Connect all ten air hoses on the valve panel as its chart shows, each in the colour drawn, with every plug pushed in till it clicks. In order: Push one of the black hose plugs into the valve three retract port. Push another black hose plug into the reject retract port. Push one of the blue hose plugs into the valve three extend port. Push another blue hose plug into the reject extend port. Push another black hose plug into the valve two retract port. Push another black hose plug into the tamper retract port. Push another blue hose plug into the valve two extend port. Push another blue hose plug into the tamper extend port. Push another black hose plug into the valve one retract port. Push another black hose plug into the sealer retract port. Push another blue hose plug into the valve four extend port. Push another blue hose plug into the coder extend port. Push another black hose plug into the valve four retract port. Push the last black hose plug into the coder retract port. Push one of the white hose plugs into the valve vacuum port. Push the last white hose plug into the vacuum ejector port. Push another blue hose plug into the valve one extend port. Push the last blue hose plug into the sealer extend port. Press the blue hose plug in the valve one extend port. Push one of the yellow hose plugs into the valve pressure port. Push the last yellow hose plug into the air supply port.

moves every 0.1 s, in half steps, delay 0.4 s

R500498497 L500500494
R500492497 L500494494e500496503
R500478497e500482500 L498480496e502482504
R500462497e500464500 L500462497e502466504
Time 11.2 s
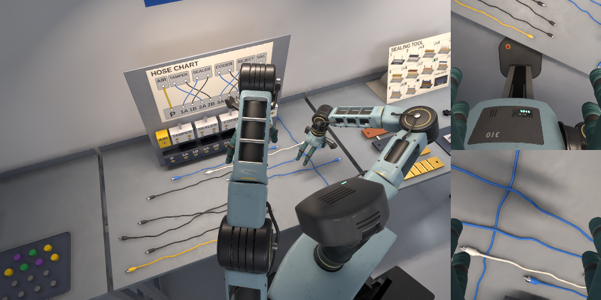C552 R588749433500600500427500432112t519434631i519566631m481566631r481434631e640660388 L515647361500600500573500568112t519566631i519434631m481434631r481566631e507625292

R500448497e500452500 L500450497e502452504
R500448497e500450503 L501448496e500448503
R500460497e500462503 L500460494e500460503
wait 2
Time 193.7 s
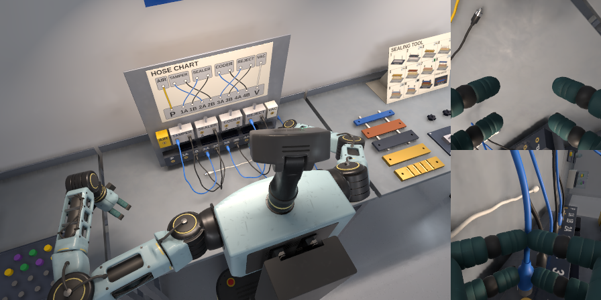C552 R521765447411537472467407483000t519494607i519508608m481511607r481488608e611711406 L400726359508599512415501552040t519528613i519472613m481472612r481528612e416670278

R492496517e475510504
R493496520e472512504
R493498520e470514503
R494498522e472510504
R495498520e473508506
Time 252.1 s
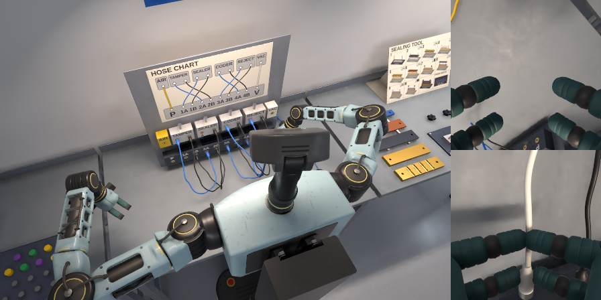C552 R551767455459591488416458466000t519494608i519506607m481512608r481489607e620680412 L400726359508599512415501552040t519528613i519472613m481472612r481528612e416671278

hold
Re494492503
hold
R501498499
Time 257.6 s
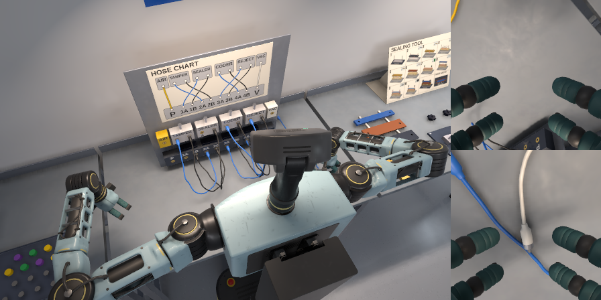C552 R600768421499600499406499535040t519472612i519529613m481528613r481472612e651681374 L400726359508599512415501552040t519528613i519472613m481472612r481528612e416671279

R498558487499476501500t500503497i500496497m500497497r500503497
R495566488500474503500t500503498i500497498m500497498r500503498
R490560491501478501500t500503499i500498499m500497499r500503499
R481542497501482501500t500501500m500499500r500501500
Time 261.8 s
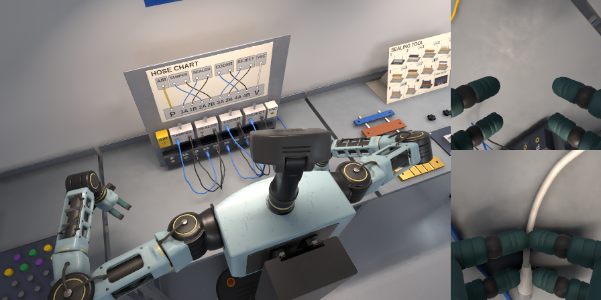C552 R596783419500600498401500512000t518495608i519508608m481512607r481488607e646682385 L400726359508599512415501552040t519528613i519472613m481472612r481528612e416671279

R448364534500480500500
R434366546499476499500
R418378555497470500500
R406390563497466500500
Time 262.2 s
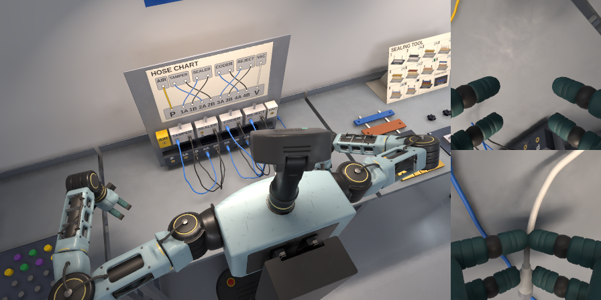C552 R595770420499600498401500511000t518495608i519508608m481512607r481488607e649681379 L400726359508599512415501552040t519528613i519472613m481472612r481528612e416671278

R395402569497462500500
R388410574500460500500
R386418575500460500500
R391428576500462500500
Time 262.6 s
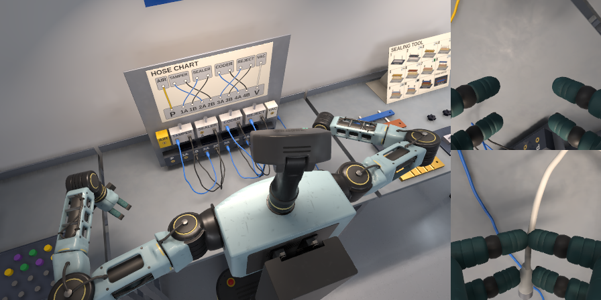C552 R587752425500600498400500502000t518495608i519508608m481512607r481488607e646678385 L400726359508599512415501552040t519528613i519472613m481472612r481528612e416671279

R409454580501470501500
R431482580501480501500
R456504573e434496540
R472514561e446496530
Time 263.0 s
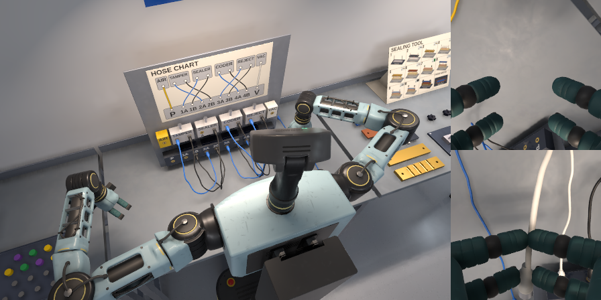C552 R568735438501600496402500478000t518495608i519508608m481512607r481488607e634673401 L400726359508599512415501552040t519528613i519472613m481472612r481528612e416671278

R486514539e470498516
hold
R500502506501500501500
R503500500
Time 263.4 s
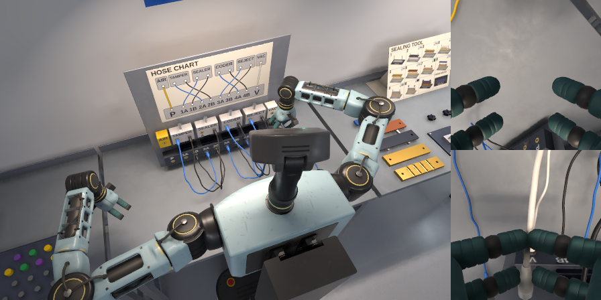C552 R555730451502600496406500465000t518495608i519508608m481512607r481488607e619671412 L400726359508599512415501552040t519528613i519472613m481472612r481528612e416671278

hold
hold
hold
R500498506
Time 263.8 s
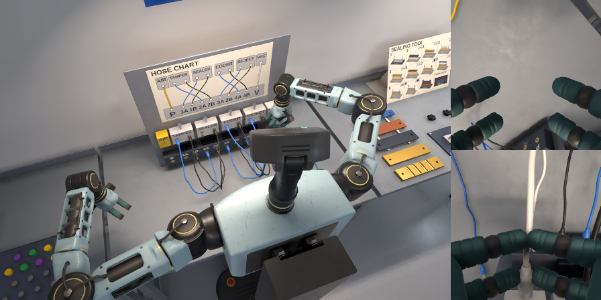C552 R553732456502600496406500465000t518495608i519508608m481512607r481488607e615670414 L400726359508599512415501552040t519528613i519472613m481472612r481528612e416670278

R498496514
R495496520
R493498523
R493500523
R494502522
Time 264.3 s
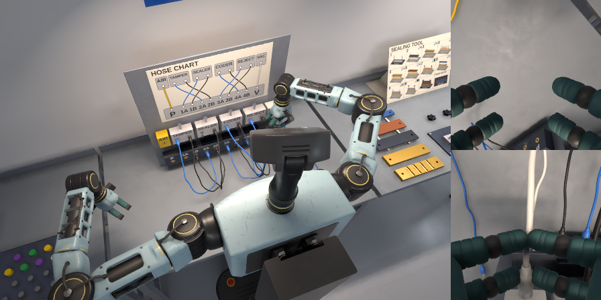C552 R553732456501600496406500465000t518495608i519508608m481512607r481488607e615670414 L400726359508599512415501552040t519528613i519472613m481472612r481528612e416670278

R495502520
R494500522
R496500523
R494502522
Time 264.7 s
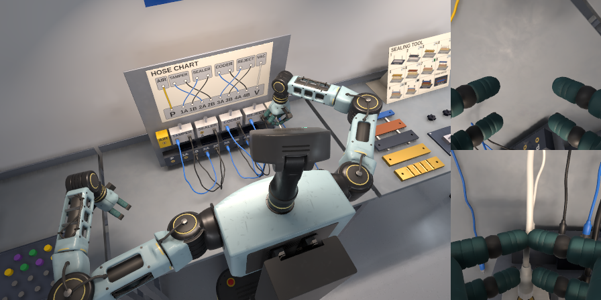C552 R552731460501600496406500465000t518495608i519508608m481512607r481488607e612670415 L400726359508599512415501552040t519528613i519472613m481472612r481528612e416670278

R495502520
hold
R500500506
R503500500
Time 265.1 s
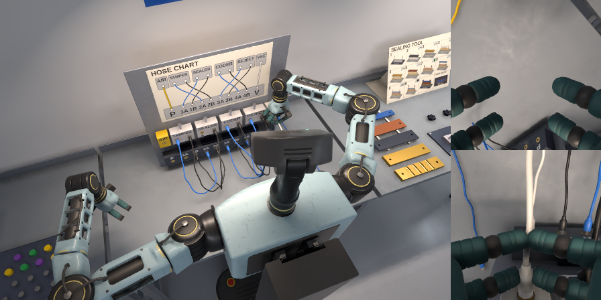C552 R551731461501600496406500465000t518495608i519508608m481512607r481488607e610671416 L400726358508599513415500552040t519528613i519472613m481472612r481528612e416670279

R503500500
R503500500
hold
hold
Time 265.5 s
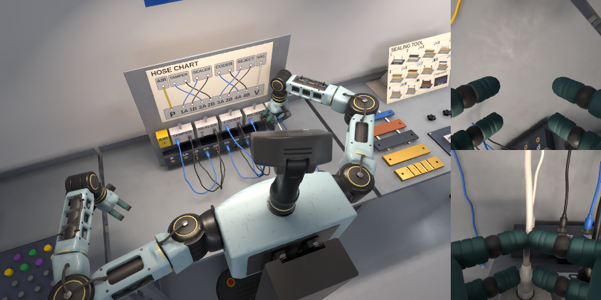C552 R551731462501600497406500465000t518495608i519508608m481512607r481488607e609671416 L400726358508599513415500552040t519528613i519472613m481472612r481528612e416670279

hold
Rt500505495i500490492m500490493r500510493
Rt500498498i500498496m500497497r500503497
Rt500489501i500508500m500505501r500495501
Rt500487501i500512501m500508501r500492501
Rt500487502i500512502m500508502r500492502
Rt500494501i500507501
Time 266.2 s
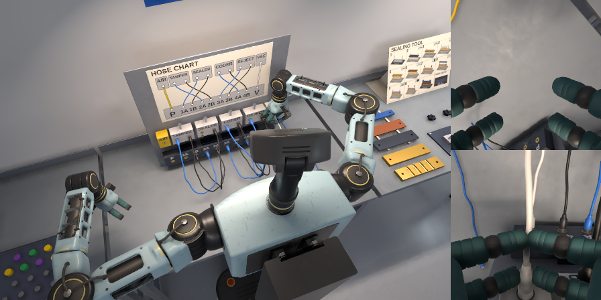C552 R551731462501600497406500465000t519495608i519508608m481512607r481488607e610671416 L400726359508599512415501552040t519528613i519472613m481472612r481528612e416670279

Rm500502501r500498501
Ri500501500
Ri500499500
Ri500499500
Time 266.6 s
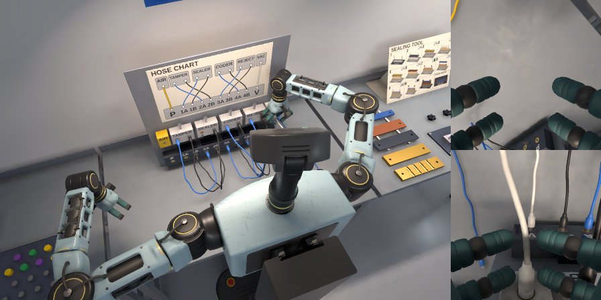C552 R551732463501600496406500465020t519482609i519518609m481518609r481482608e610671416 L400726359508599512415501552040t519528613i519472613m481472612r481528612e416670278

R501500499
hold
hold
hold
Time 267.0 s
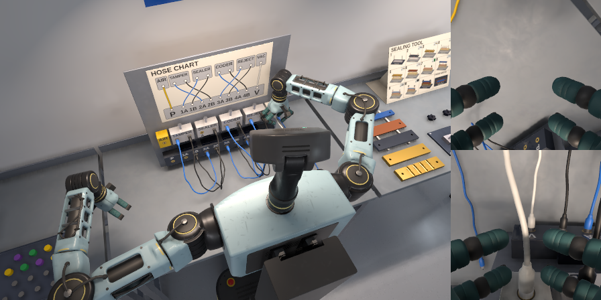C552 R551731462501600496406500465025t519480609i519521609m481520609r481480609e610671416 L400726359508599512415501552040t519528613i519472613m481472612r481528612e416670278

hold
hold
hold
R504480496t500494502i500507502m500506502r500494502
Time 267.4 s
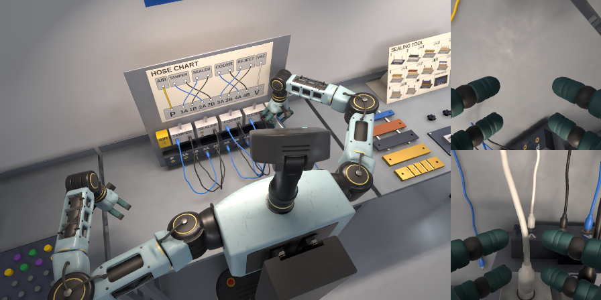C552 R551732462501600496406500465024t519480609i519520609m481520609r481480609e610671416 L400726359508599512415501552040t519528613i519472613m481472612r481528612e416670278

R511464488500506500500t500492503i500509503m500508503r500492503
R537456477500524500500t500493503i500508503
R569464462500548500500i500504502
R601484454500570500500r500498501e591494450
R620502447500586500500
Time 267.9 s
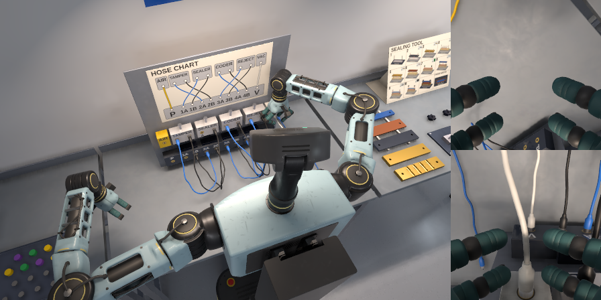C552 R551730462501600496406500465030t519477610i519523610m481523610r481477610e610671416 L400726359508599512415501552040t519528613i519472613m481472612r481528612e416670278

R630516445500594500500
R632522444500596500500
R632524444499598499500
R632524444499598499500
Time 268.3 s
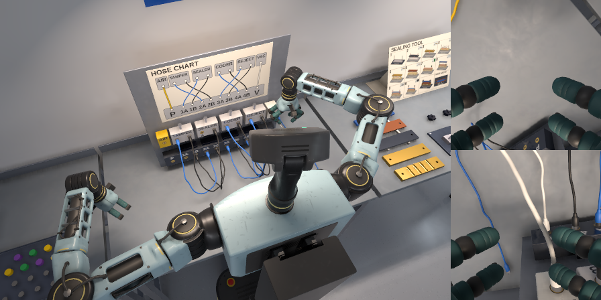C552 R559725458500600497401500484040t519472613i519528612m481528612r481472612e619669412 L400726359508599512415501552040t519528613i519472613m481472612r481528612e416670278

R632526444499598499500
R632528444499598499500
R630534445499598499500
R630538448499598499500
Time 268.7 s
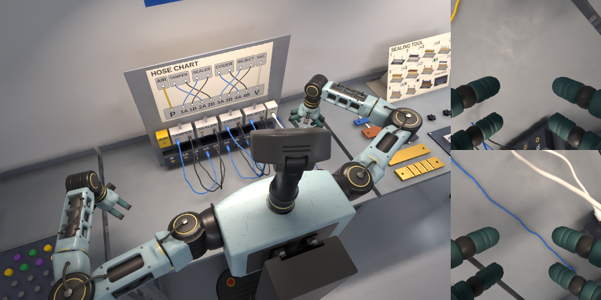C552 R579728450498600498406499535040t519472613i519528612m481528612r481472613e636672399 L400726359508599512415501552040t519528613i519472613m481472612r481528612e416670278

R628548451499598499500e534526396
R627556455499598499500e526526402
R624564458499596499500e519522410
R624570461499596499500e513518420
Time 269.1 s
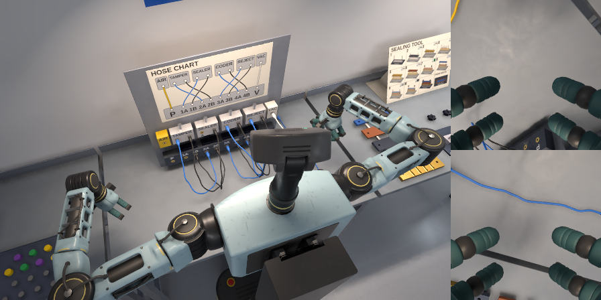C552 R600732442498600499437499578040t519472613i519528612m481528612r481472613e648677382 L400726359508599512415501552040t519528613i519472613m481472612r481528612e416670278

R624574464500596497500e508514432
R624576464500596497500e504512442
R623576465500596497500e502510453
R621576464501596499500e501508460
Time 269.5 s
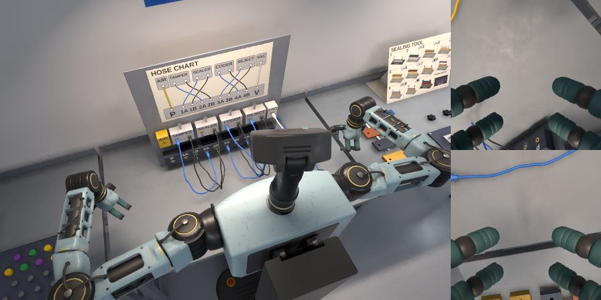C552 R620741435497600500487500599040t519472613i519528612m481528612r481472613e653681366 L400726359508599512415501552040t519528613i519472613m481472612r481528612e416671279

R621576464501596499500e500508470
R617572466500594497500e499508480
R602562471500580497500
R580548477500562497500
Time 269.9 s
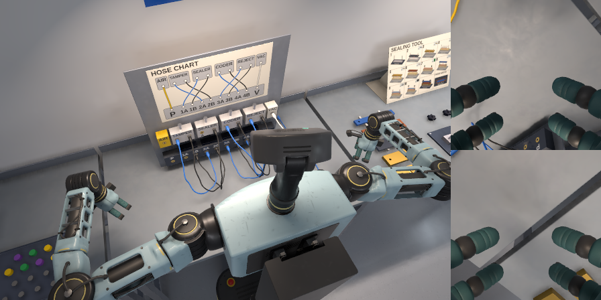C552 R642754429498600500545501589040t519472613i519528612m481528612r481472613e654683356 L400726359508599512415501552040t519528613i519472613m481472612r481528612e416671279

R549528488501538499500
hold
R508504497
hold
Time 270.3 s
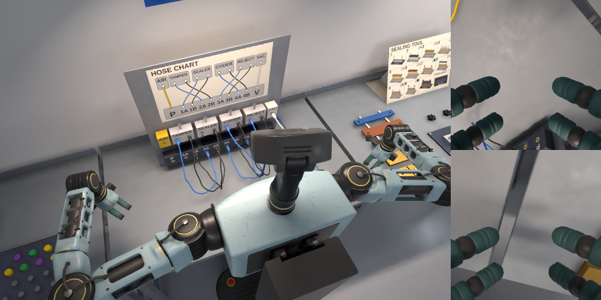C552 R660766424498600501582501557040t519472613i519528612m481528612r481472613e654684352 L400726359508599512415501552040t519528613i519472613m481472612r481528612e416671279

hold
hold
hold
hold
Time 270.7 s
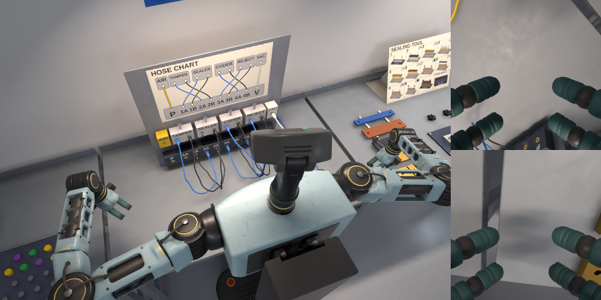C552 R665768423499600501588500547040t519472613i519528612m481528612r481472613e654685352 L400726359508599512415501552040t519528613i519472613m481472612r481528612e416670279

R497498500
hold
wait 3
R500500500 B500503500
B500512500
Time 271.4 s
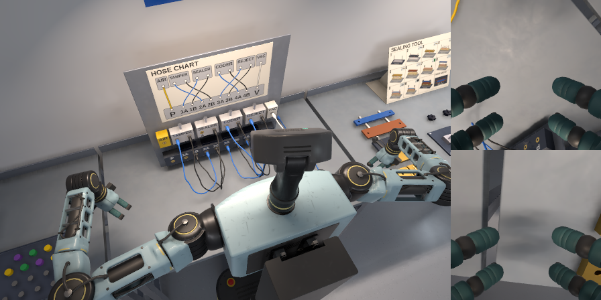C552 R664768423499600502588500547040t519472613i519528612m481528612r481472613e654685352 L400726359508599512415501552040t519528613i519472613m481472612r481528612e416670279

B500524501
B500537501
B500548501
B500556501
B500561501
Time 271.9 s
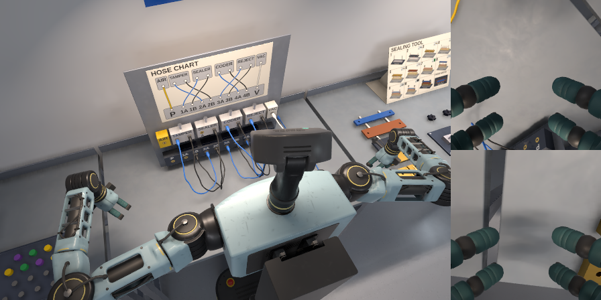C552 R663769423499600501588501547040t519472613i519528612m481528612r481472613e652685352 L399726359508599512415500552040t519528613i519472613m481472612r481528612e414670278

B500563502
B500562502
B500558501
B500551501
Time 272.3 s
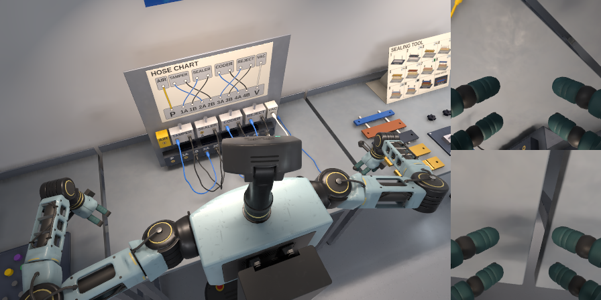C552 R645768417499600502588500547040t519472613i519528612m481528612r481472613e635684346 L381726352508599512414501552040t519528613i519472613m481472612r481528612e397670272

B500542501
B500531501
B500518500
hold
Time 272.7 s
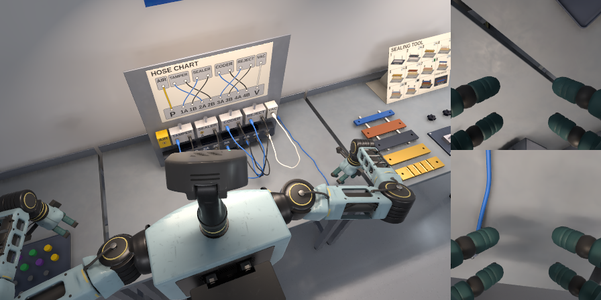C552 R620768410499600502588500548040t519472613i519528612m481528612r481472613e611685339 L356726344508599512414501552040t519528613i519472613m481472612r481528612e373670263

hold
hold
hold
hold
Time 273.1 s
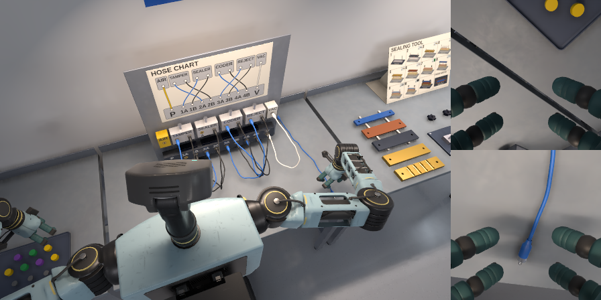C552 R607768405499600502588500548040t519472613i519528612m481528612r481472613e598685335 L343726339508599512414501551040t519528613i519472613m481472612r481528612e360670259

hold
hold
hold
hold
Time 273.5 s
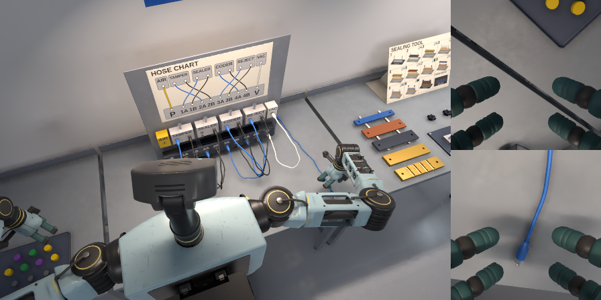C552 R608769406499600501588500548040t519472613i519528612m481528612r481472613e598685335 L345726339508599512414500551040t519528613i519472613m481472612r481528612e360670259

R507514495500516500500t500503497i500497497m500497497r500503497
R511528491500534500500
R515546486500550500500
R516558485500556500500t500504499i500496499m500496499r500503499
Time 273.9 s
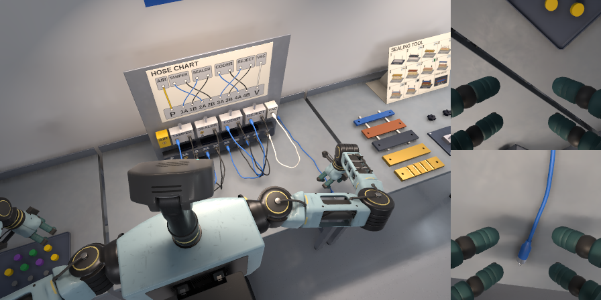C552 R607768406499600502588500548040t519472613i519528612m481528612r481472613e598685335 L344726339508599512414501551040t519528613i519472613m481472612r481528612e360670259

R514558488501546499500t500504499i500496499m500496499r500504499
R511554491501530499500t500504499i500496499m500496499
R504544496t500505500i500495500m500495500r500506500
R503536497500506500500t500505500i500495500m500495500r500505500e499494531
